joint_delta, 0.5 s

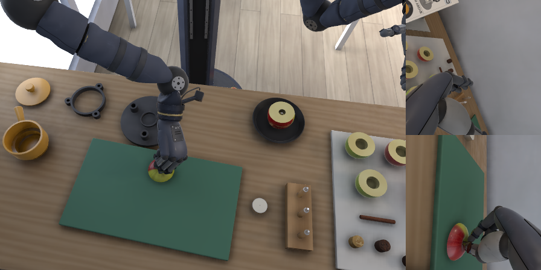R joints 89 22 -126 101 25 -70 66, 582 -131 44, 32 -55 -78, 86 50 0, 0, tips 15 39 125, 16 55 126, 6 44 71, -10 40 63, -21 39 56. L joints 8 22 45 126 69 -83 81, 477 371 322, 58 -82 -1, -75 -53 39, 96, tips 15 12 123, 21 -106 124, 4 -106 125, -13 -107 122, -28 -104 102. Torso joints 760. Camera 868 -56 797, -44 5 -90, 5 100 3

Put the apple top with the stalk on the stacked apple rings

R520510512522518489486500t500504498i501496499m500500500r500500500l500500500
